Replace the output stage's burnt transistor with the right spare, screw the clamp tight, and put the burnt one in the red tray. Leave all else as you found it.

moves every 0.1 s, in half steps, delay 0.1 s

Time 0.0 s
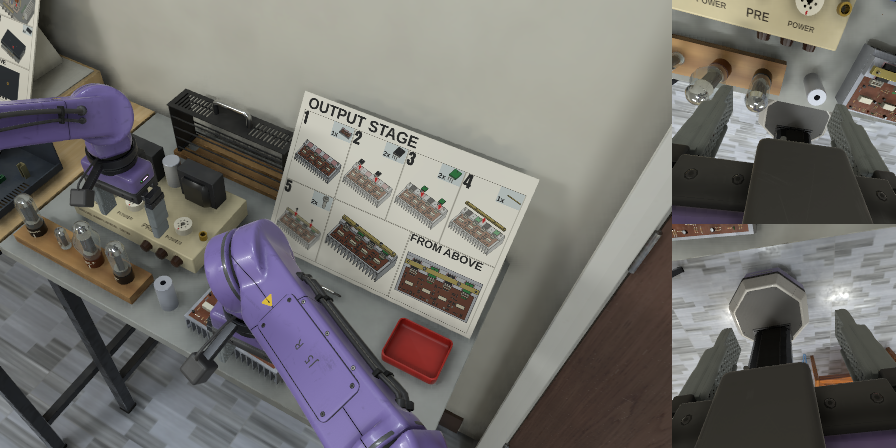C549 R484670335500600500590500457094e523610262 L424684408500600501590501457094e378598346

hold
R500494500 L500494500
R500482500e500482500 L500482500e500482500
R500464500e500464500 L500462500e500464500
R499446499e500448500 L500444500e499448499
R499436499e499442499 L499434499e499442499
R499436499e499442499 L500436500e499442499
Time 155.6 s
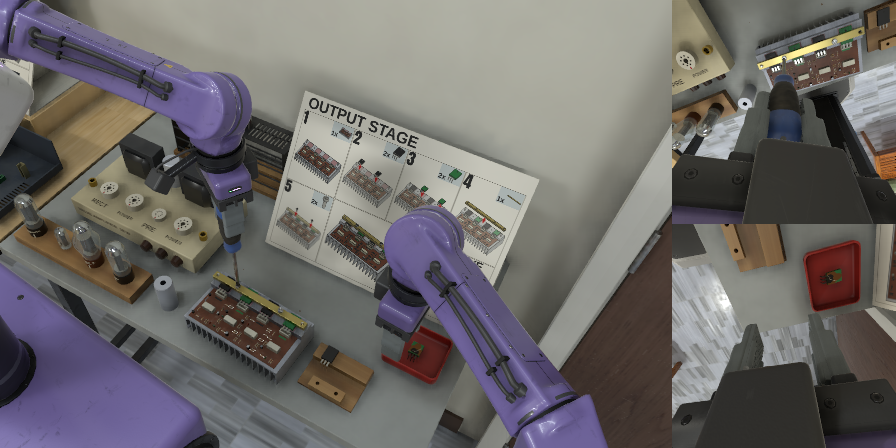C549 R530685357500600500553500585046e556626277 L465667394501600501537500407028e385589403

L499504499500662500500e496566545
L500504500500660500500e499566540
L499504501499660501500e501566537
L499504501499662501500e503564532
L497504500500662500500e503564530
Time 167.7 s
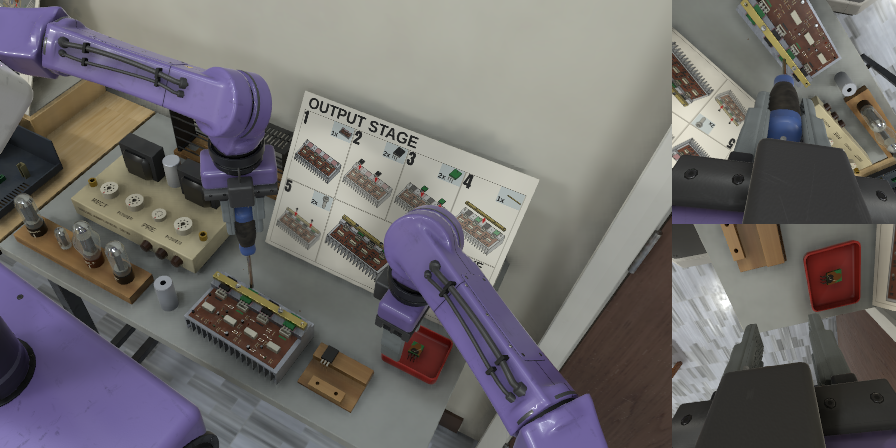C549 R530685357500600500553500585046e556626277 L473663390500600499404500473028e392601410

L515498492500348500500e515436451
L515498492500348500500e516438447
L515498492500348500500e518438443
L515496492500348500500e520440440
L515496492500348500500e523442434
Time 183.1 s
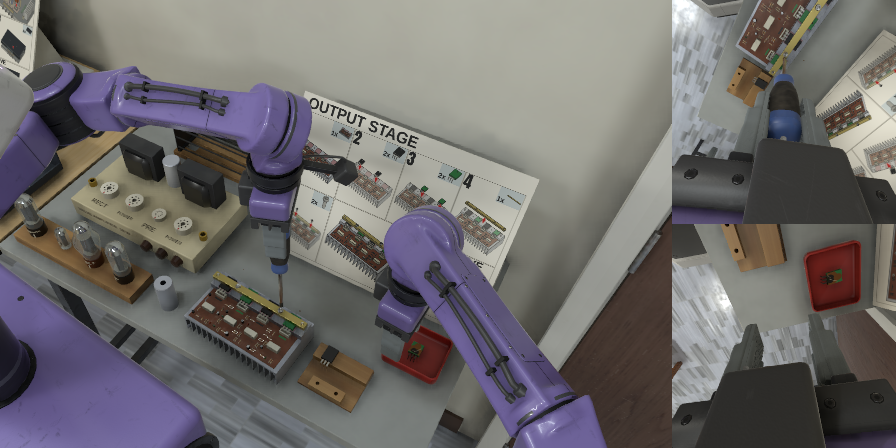C549 R530685357500600500553500585046e556627277 L486664381499600498502502600028e410629414

L499500501500340500500e480430492
L499498501500340500500e481430488
L496498502500340500500e484430485
L496498502501340501500e485428481
L496498502501340501500e488428478
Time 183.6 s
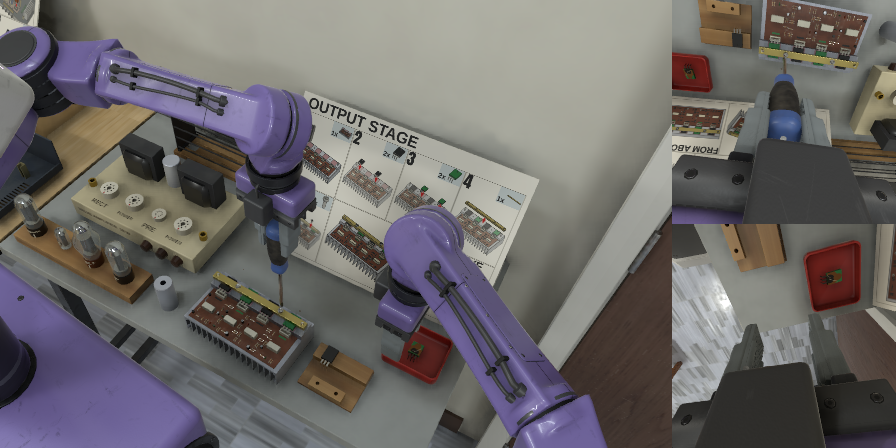C549 R530685357500600500553500585046e556627277 L486664383500600498411501546028e407615412

L497498500500340500500e489430474
L499498499500340500500e490430469
L499498499500340500500e493432463
L499498499500340500500e495432458
L499498499500340500500e497432453
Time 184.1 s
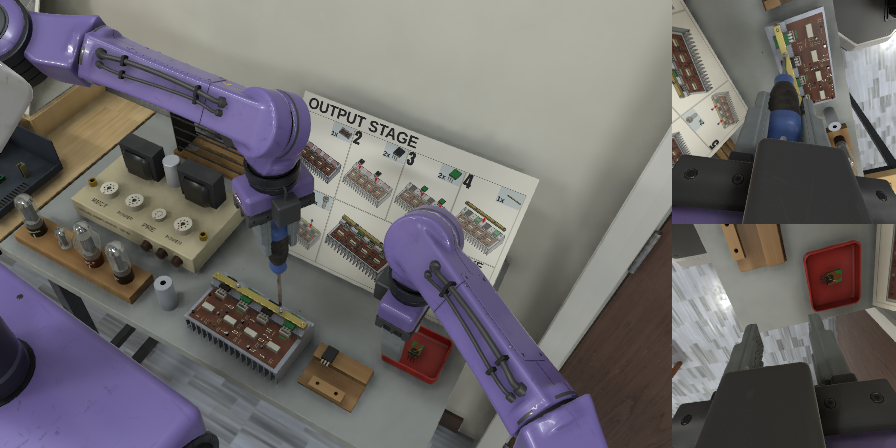C549 R530685357500600500553500585046e556626277 L484664383501600499419501441028e404601407

L499498499499340501500e499432448
L499498499499340501500e503434443
L499498499499338501500e505438439
L501498499501338501500e507440433
L501500499501340501500e511444429
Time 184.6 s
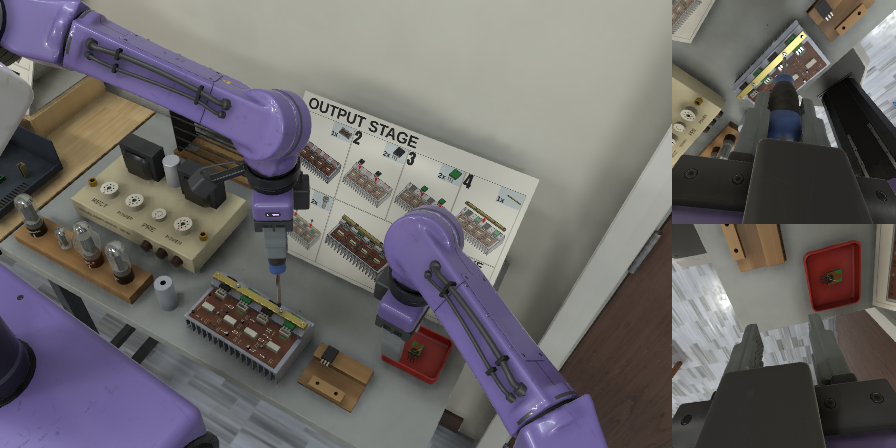C549 R530685357500600500553500585046e556626277 L483664382501600500518500402028e404587397

L501498499501340501500e513446424
L501498499500340500500e514452423
L503498500500340500500e515456419
L501500501500340500500e519462417
L501500501501340501500e522468414
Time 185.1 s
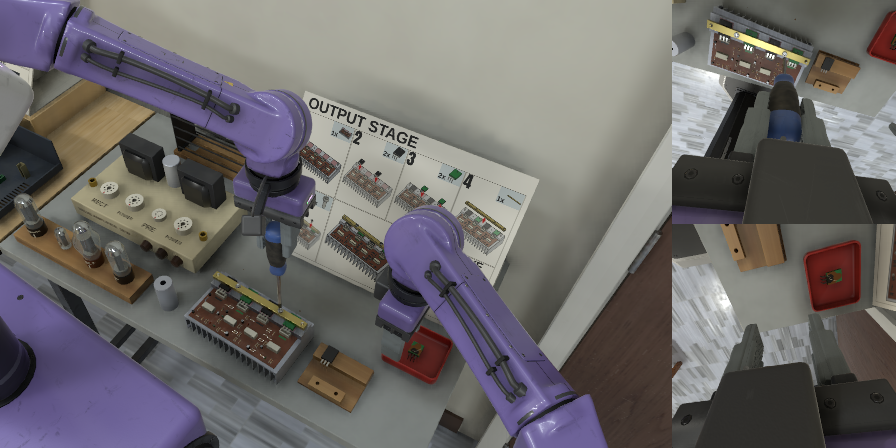C549 R530685357500600500553500585046e556626277 L484664381499600500596501473028e407577382

L501500501501340501500e523474413
L501500501501340501500e525480411
L501498501501340501500e525486414
L500498503503340500500e525492417
L500498503501368499500e519496441
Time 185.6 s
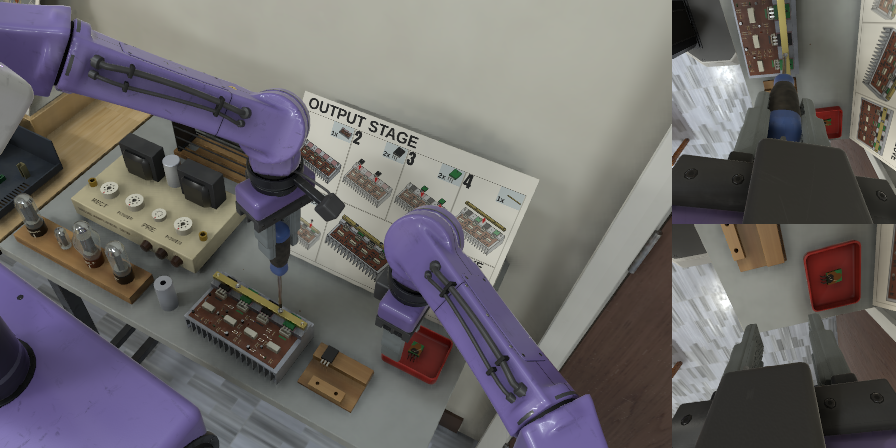C549 R530685357500600500553500585046e556626277 L485664381498600499567502574028e412572364

L500500503501416499500e510500466
L500500500500460500500e505500488
L500500500
hold
hold
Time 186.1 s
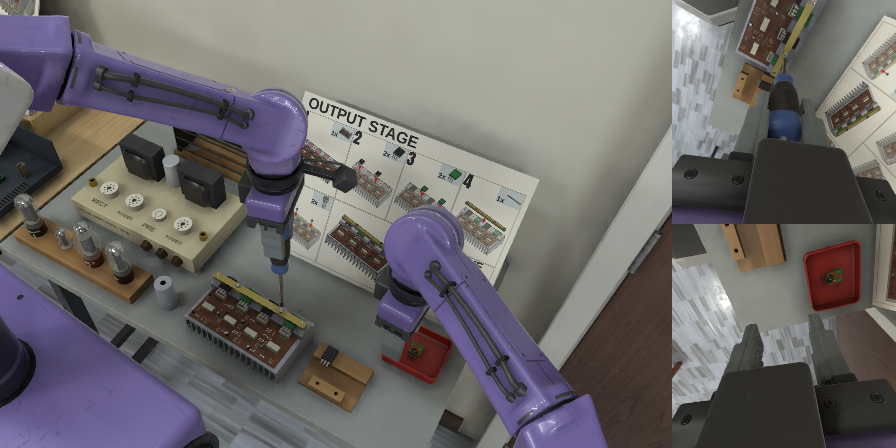C549 R530685357500600500553500585046e556626277 L486664381499600499524501597028e414571357

L499502499500502500500
L499504499499504501500
L497512500
L497516500499510501500
L499514499500550500500
L499508499500598500500
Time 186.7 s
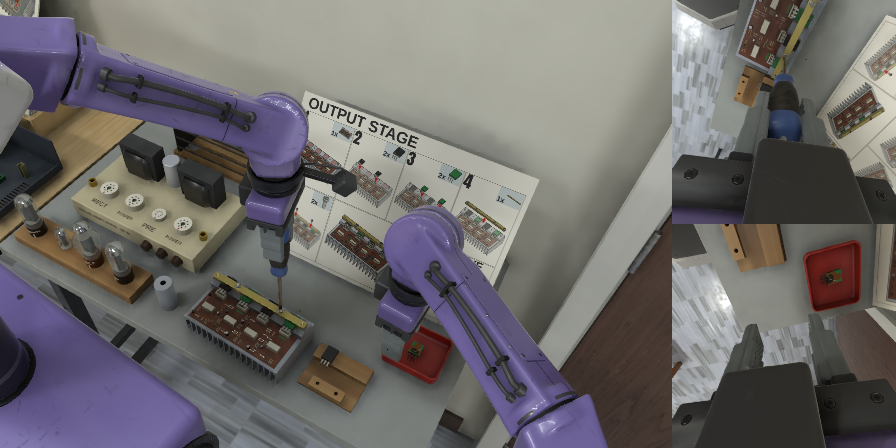C549 R530685357500600500553500585046e556626277 L485666381498600498528502596028e415572358

L500502497500636500500e480508569
L499502499497652500500e475512583
L499502499497656500500e475518589
L499502501497658500500e475524592
L499500501497660500500e477530590
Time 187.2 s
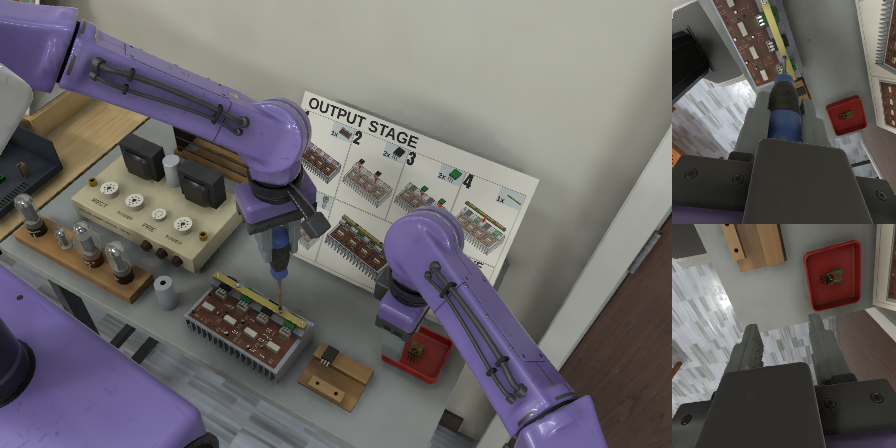C549 R530685357500600500553500585046e556626277 L485667381498600501594501535028e411573369

L499500501497660500500e478538589
L499500501497660500500e479544587
L499500501497658500500e482548584
L499500501497658500500e482554581
L497500500499658499500e485558576
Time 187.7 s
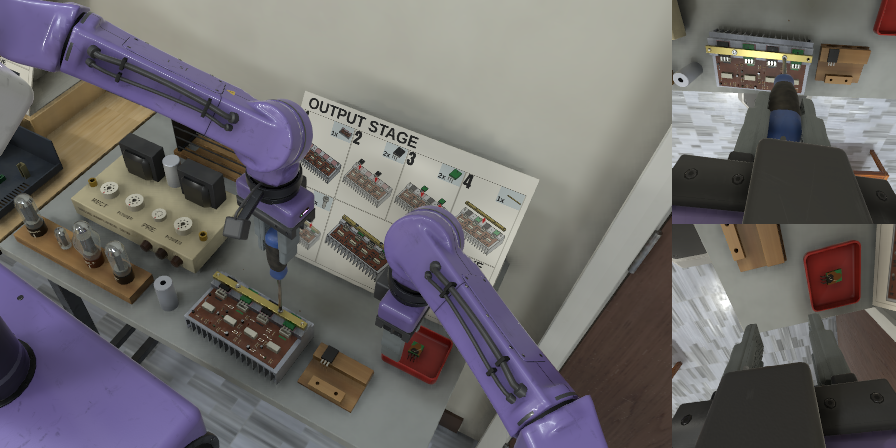C549 R530685357500600500553500585046e556626277 L484667381500600502573501431028e407580387

L497500500499660499500e489562571
L499500501499660499500e491564565
L499500501499660499500e497566560
L500500503500660500500e499568554
L500500503500660500500e501570550
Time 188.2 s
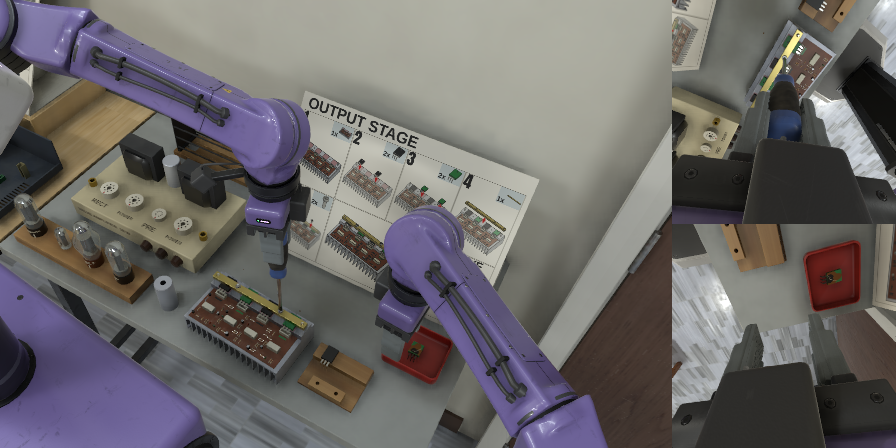C549 R530685357500600500553500585046e556626277 L484667382502600500471501404028e404592401

L500500503500660500500e503570544
L500500503499658499500e504570537
L501500501500658497500e506570532
L501500501500660497500e507570528
L503500500500660497500e509570525
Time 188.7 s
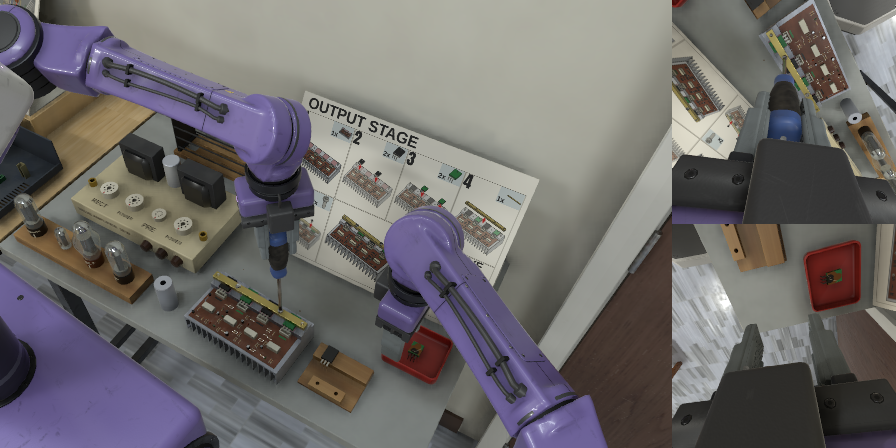C549 R530685357500600500553500585046e556627277 L485667383501600498401500483028e405606409

L503500500500660497500e511570521
L503502500500660497500e511570518
L501502499498660496500e511572515
L500502500500660497500e512572511
L501502499500660497500e514572508
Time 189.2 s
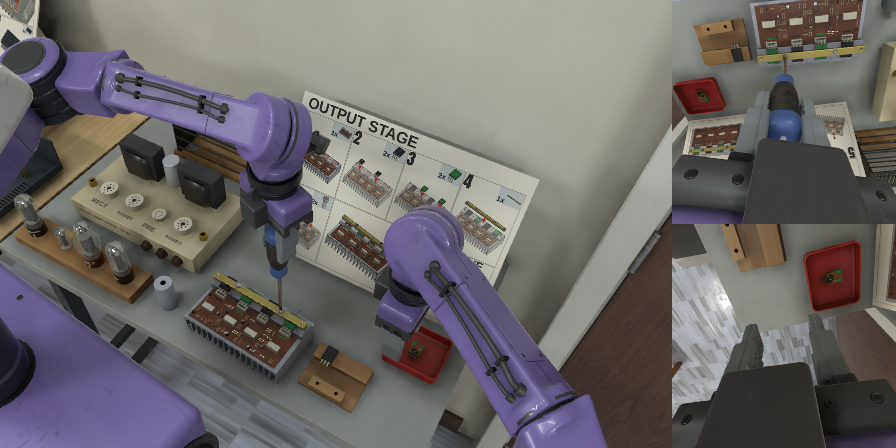C549 R530684357500600500553500585046e556626277 L486667382499600498442501581028e407620413

L501502499499660499500e516572504
L501502499499660499500e516572501
L500502497499650499500e517568496
L500502497499610499500
L500502497499562499500
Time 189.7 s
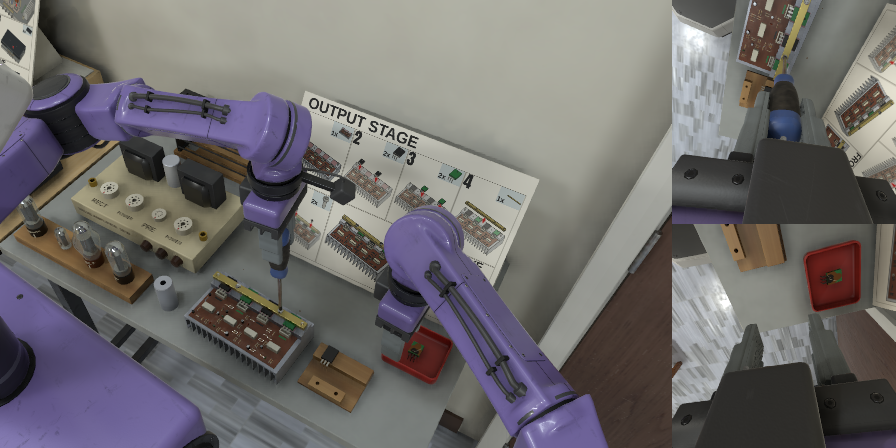C549 R530685357500600500553500585046e556626277 L485667381498600499545502589028e411633414

hold
hold
hold
hold
L501490499
L501480499499492499500
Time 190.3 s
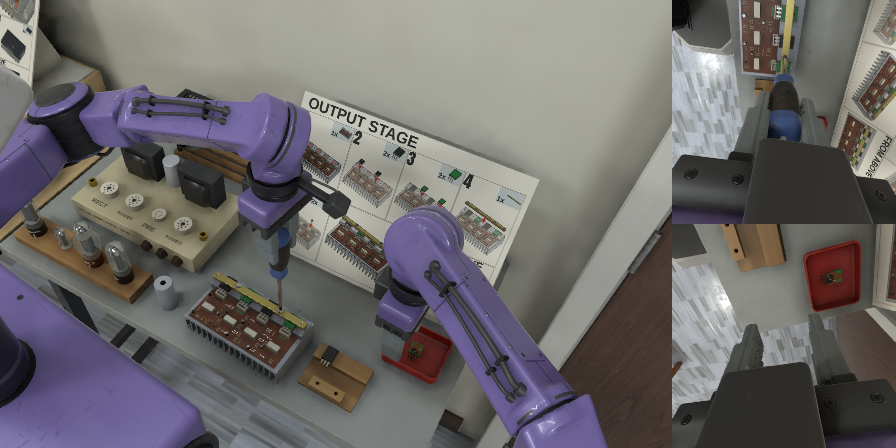C549 R530685357500600500553500585046e556627277 L485667381498600500560502580028e412636413

L500478500499450499500
L499484501500402500500e486448503
L499494501500364500500e482438502
L500498503500348500500e482434499
L501500501500342500500e481432496
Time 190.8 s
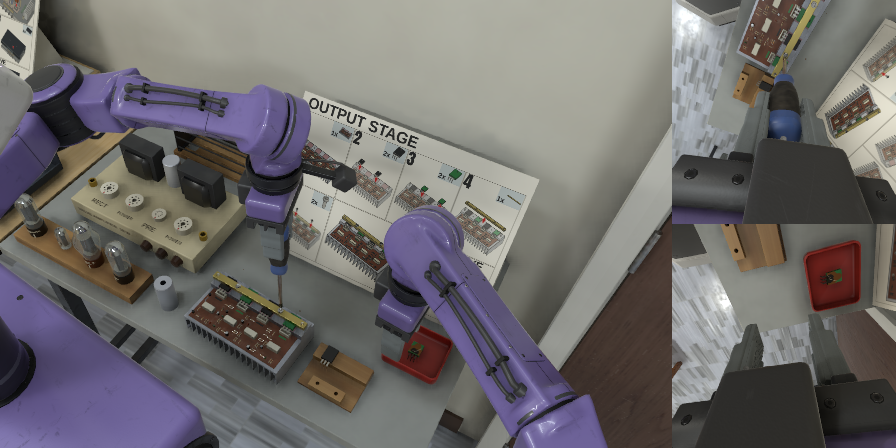C549 R530685357500600500553500585046e556627277 L485665381499600498512502599028e410629414

L499498501500340500500e481430494
L497498500500340500500e483430489
L497498500500340500500e485428486
L499500501499340501500e488428481
L499498501499340501500e489428476
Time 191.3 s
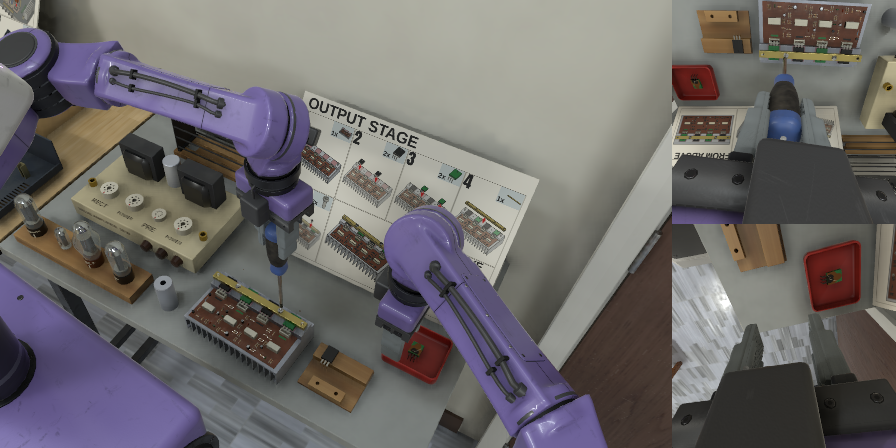C549 R530685357500600500553500585046e556627277 L485665382501600498417502556028e406616413

L499500501499340501500e490430472
L499498501501340501500e492430468
L499498499501340501500e496430463
L499498499501340501500e497430459
L499498499500340500500e498432455
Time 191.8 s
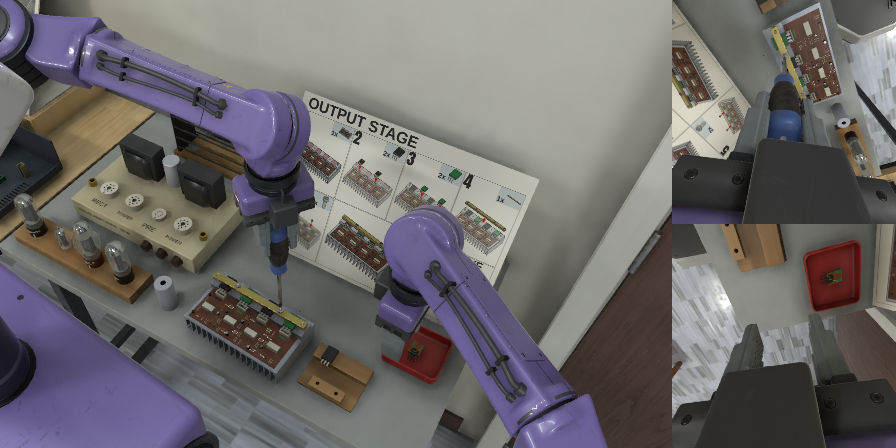C549 R530685357500600500553500585046e556627277 L484665383501600499413501450028e404602407

L499498499500340500500e499432450
L499498499500340500500e502434445
L500498500499340501500e506436440
L500498500499340501500e509440435
L501498499500340500500e511444429
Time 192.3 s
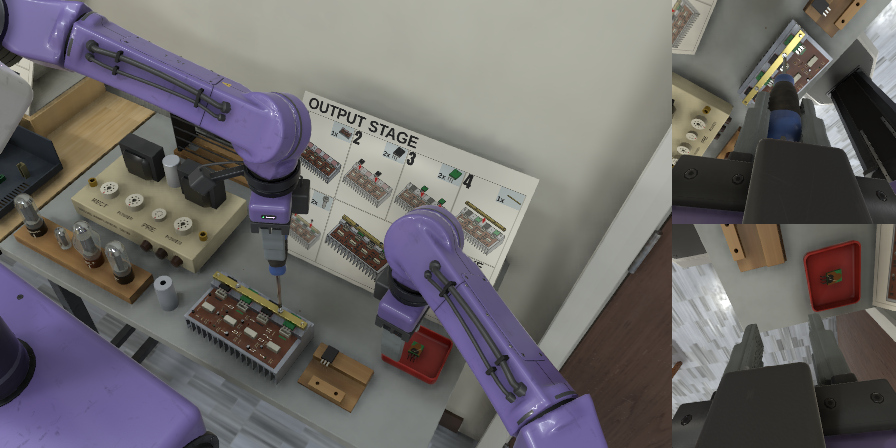C549 R530685357500600500553500585046e556626277 L484665382501600500507500400028e404588397

L501498499501340501500e513448424
L500500500501340501500e515452422
L501498501501340501500e517456420
L501500501500340500500e519460417
L501498501500340500500e521466416
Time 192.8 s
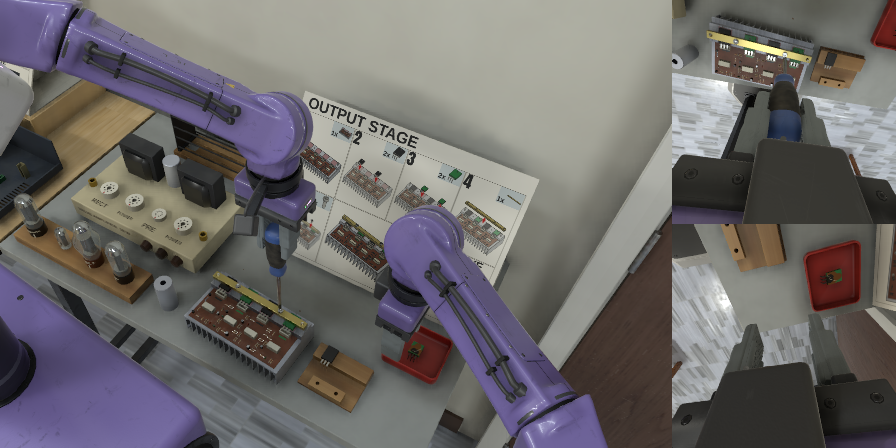C549 R530685357500600500553500585046e556626277 L484665381499600501592501462028e407578382

L501500501500340500500e522472414
L501498501501340501500e518482430
L501498501501340501500e517488437
L499498501501340501500e517492437
L499500501500348500500e520494431
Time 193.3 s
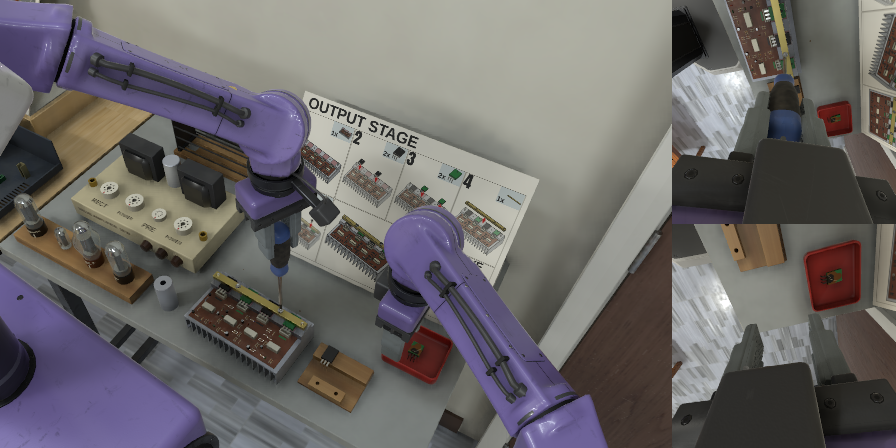C549 R530685357500600500553500585046e556626277 L485665381498600499575502566028e411572367

L499500501500390500500e516496447
L500500500501438499500e510498468
hold
hold
L499500501500498500500
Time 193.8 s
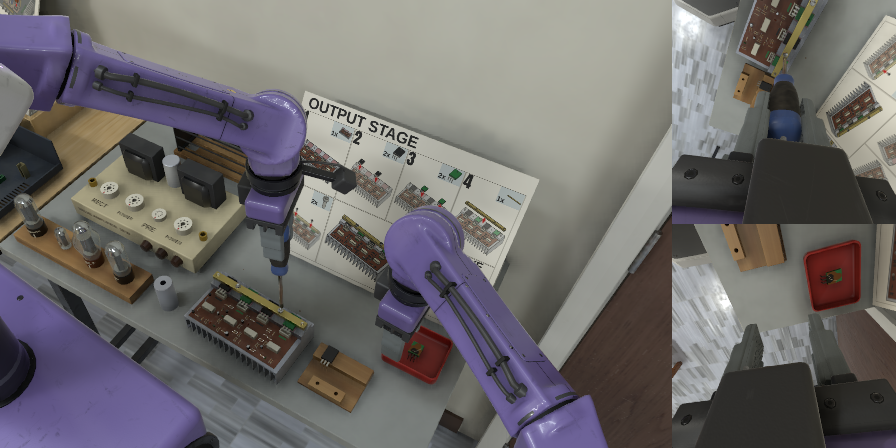C549 R530685357500600500553500585046e556626277 L486665381499600499525501597028e414571358

L500498500
hold
hold
L497504500500498500500
L496508499500494500500
L496514499
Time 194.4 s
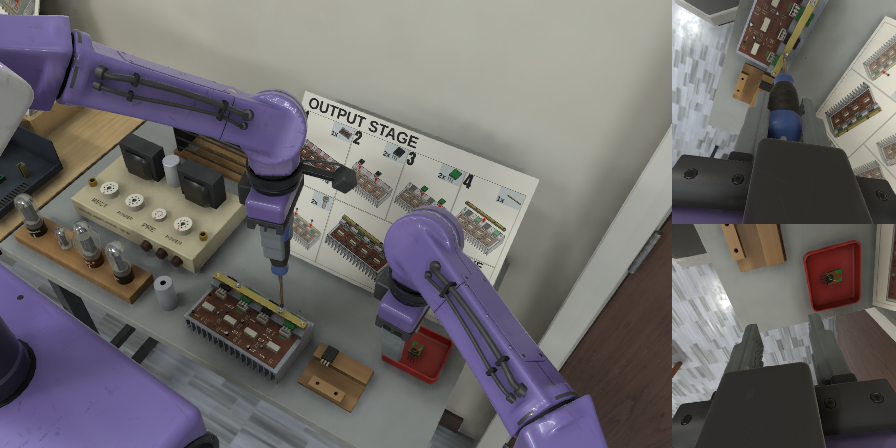C549 R530685357500600500553500585046e556626277 L486665381499600499524501597028e414571358

L499516499500504500500
L500514500500544500500
L499508501500592500500
L500506500499628501500e482508573
L499506501497644500500
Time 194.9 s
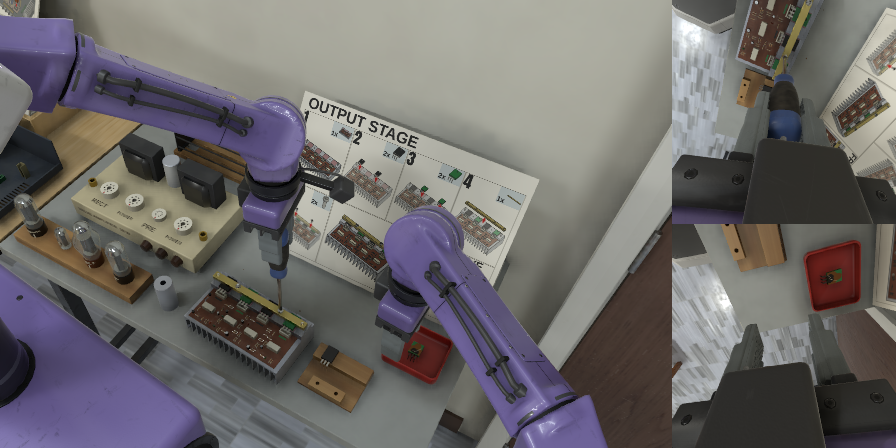C549 R530684357500600500553500585046e556626277 L485667381499600500540501592028e414572359

L500504503497650500500
L500504503497652500500
L500504500497652500500e479530587
L500504500499652501500e481536589
L501504501497652500500
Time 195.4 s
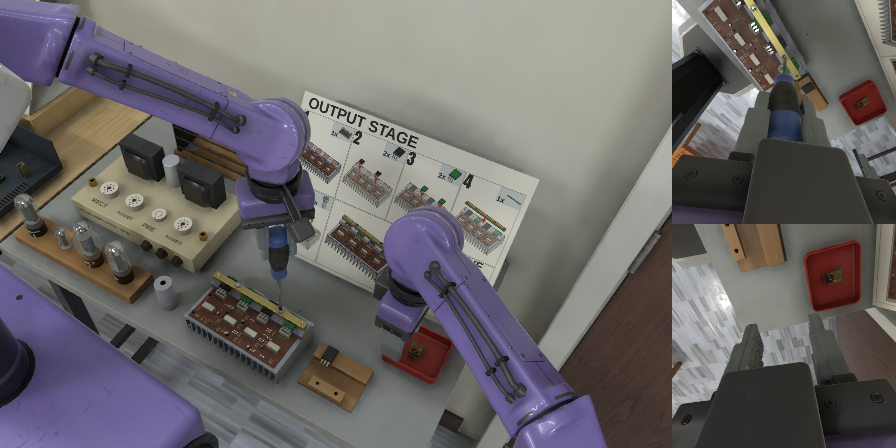C549 R530685357500600500553500585046e556626277 L484667381499600501599501514028e410575375

L500504503497652500500
L500504503497652500500e486550580
L500504500499652499500e487554576
L500504500499652499500e490558573
L500504500497652500500e491562568
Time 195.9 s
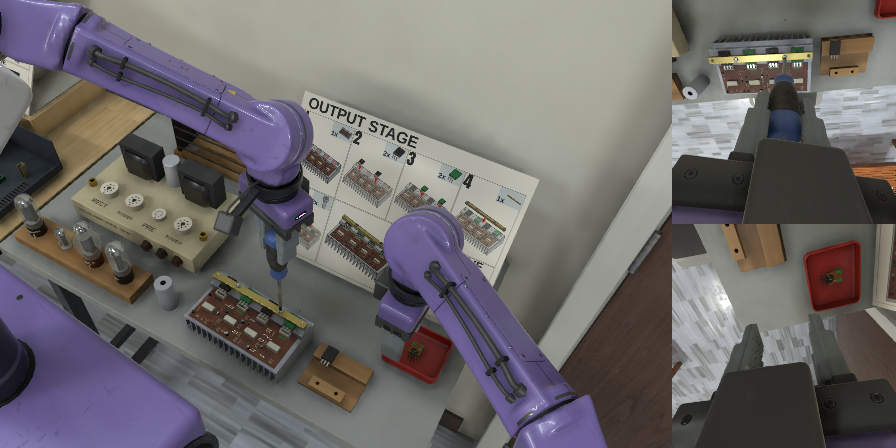C549 R530685357500600500553500585046e556626277 L484667381500600502562502422028e407583390

L500504500497652500500e493564564
L500504500497652500500e495566558
L499504501499652499500e495566553
L499504501499654499500e496568548
L499504501499652499500e496570545
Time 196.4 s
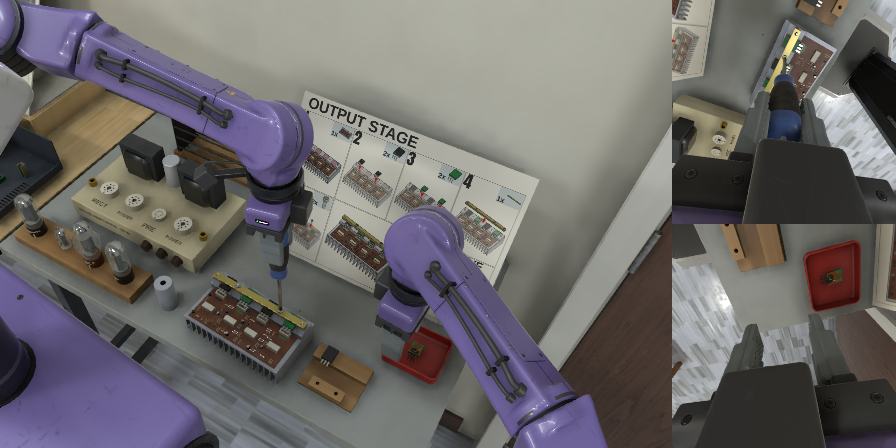C549 R530685357500600500553500585046e556626277 L484667382501600501463501407028e405595402

L500504500499652499500e500570541
L500504500499652499500e501570537
L500504500499652499500e503570532
L499504501499652499500e504570528
L499504501499652499500e505572524
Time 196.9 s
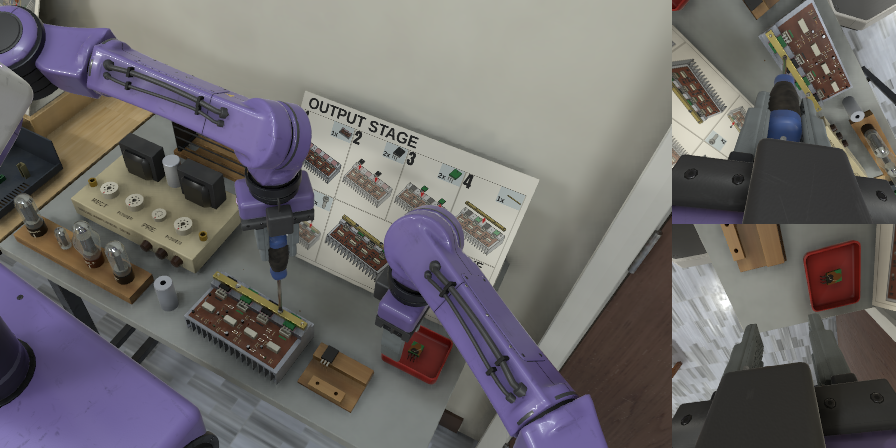C549 R530685357500600500553500585046e556626277 L485667382501600500401501486028e406608410

L499504501499654499500e505572521
L500502500499654499500e509572517
L500502500499654499500e509572514
L500502500499652499500e512572511
L499502501497652500500e513570507
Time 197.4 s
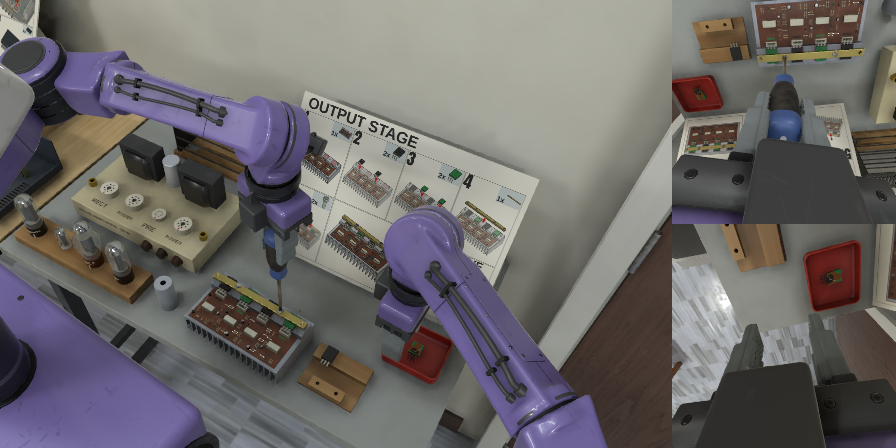C549 R530685357500600500553500585046e556627277 L485667382500600499439500579028e407621413

L499502501497652500500e513570504
L499502501497652500500e513570501
L500502500499642499500e513564498
L500502500499604499500e513548495
Le504528498
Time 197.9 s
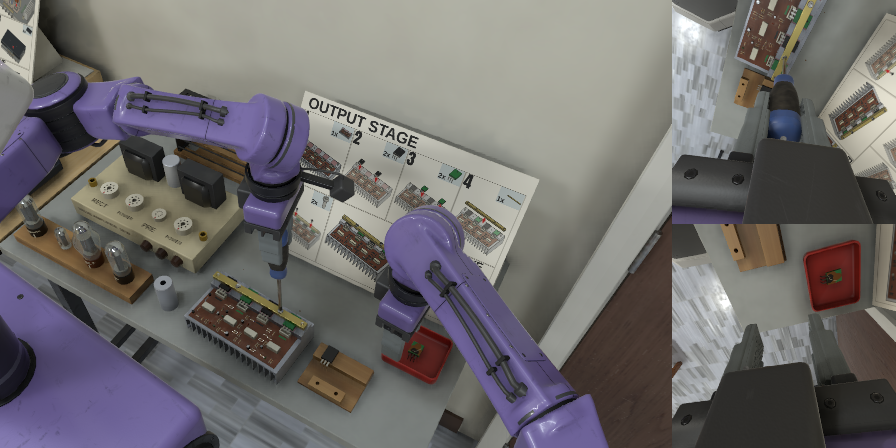C549 R530685357500600500553500585046e556626277 L485667381498600500538501592028e410634414

hold
hold
hold
hold
L500492500
L501482499497492500500
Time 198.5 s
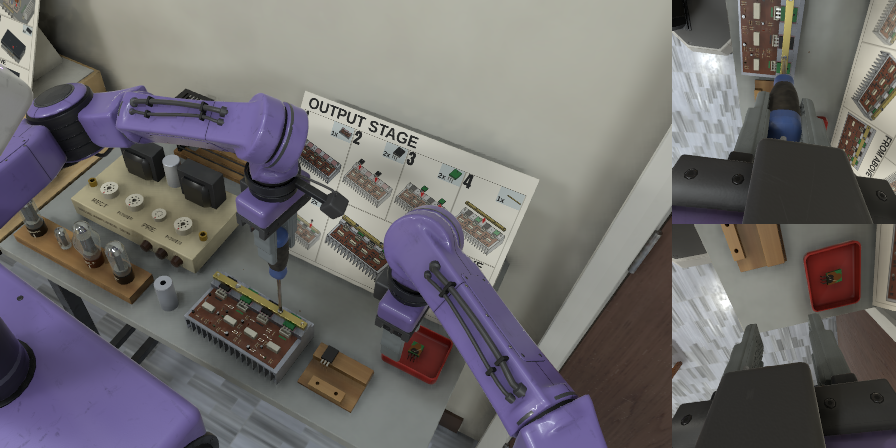C549 R530685357500600500553500585046e556627277 L485667381499600500560501580028e411637414

L501480499499452501500
L500486497500404500500e490448502
L499494499500364500500e485438502
L499498499500348500500e480436501
L500498500500342500500e481432496
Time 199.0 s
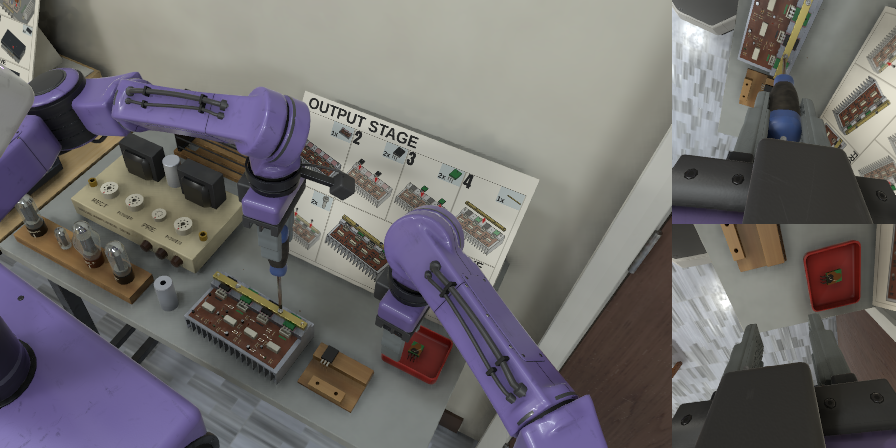C549 R530685357500600500553500585046e556627277 L485665381499600499524502597028e410630414

L500498500500342500500e483430492
L500498500500340500500e485430489
L500498500500340500500e487428485
L500500500500340500500e489430482
L500500500500342500500e491430478
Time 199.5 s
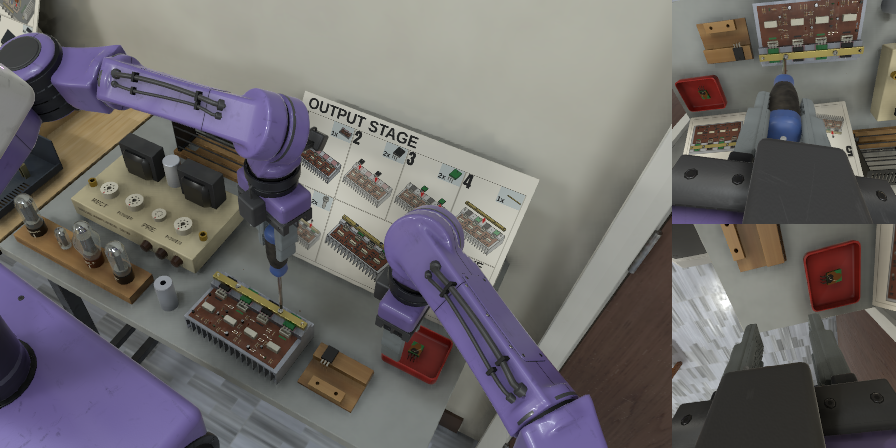C549 R530684357500600500553500585046e556627277 L485665382500600498424502565028e406616413

L500500500500342500500e492430473
L501498501500342500500e494430468
L501498501499340501500e497430465
L500498500499340501500e498432460
L500498500499340501500e500432456
